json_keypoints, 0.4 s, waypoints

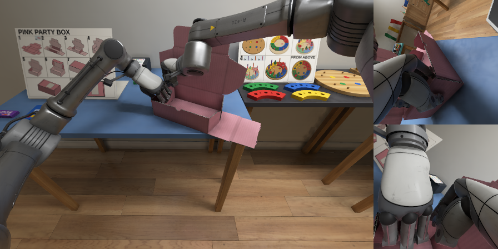R 738 80 897, 32 20 -93, 78 49 38, 0, tips 22 47 87, 19 50 134, 7 47 81, -11 43 71. L 694 112 846, 38 -18 -91, 45 89 1, 8, tips 17 -39 133, 25 -64 134, 7 -64 134, -11 -69 130. Base. Head 0 41. Camera 140 1 1207, 75 0 -66, 0 -100 0
{"right": {"points": [700.2, 56.1, 1007.7, 730.2, 75.6, 892.8, 745.9, 85.4, 900.3], "thumb": [22.5, 47.4, 86.7], "index": [18.9, 49.8, 133.9], "middle": [6.6, 46.8, 80.5], "ring": [-10.8, 43.4, 71.1]}, "left": {"points": [648.1, 133.6, 955.0, 700.5, 124.0, 846.6, 687.7, 99.0, 846.2], "thumb": [16.8, -39.5, 133.3], "index": [25.5, -63.8, 134.2], "middle": [7.0, -63.7, 133.8], "ring": [-11.1, -69.1, 130.3]}, "base": [0.0, 0.0, 0.000], "head": [-0.001, 0.720]}

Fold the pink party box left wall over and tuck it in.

{"right": {"points": [701.0, 56.5, 1003.7, 731.1, 75.9, 888.7, 746.8, 85.8, 896.2], "thumb": [23.0, 47.9, 86.2], "index": [18.6, 52.0, 134.5], "middle": [6.6, 46.8, 80.4], "ring": [-10.8, 43.4, 71.0]}, "left": {"points": [648.1, 133.8, 955.1, 698.6, 120.6, 846.6, 689.6, 102.8, 846.3], "thumb": [9.8, -54.5, 127.3], "index": [23.6, -55.5, 131.2], "middle": [6.8, -60.1, 132.4], "ring": [-11.2, -69.7, 130.2]}}
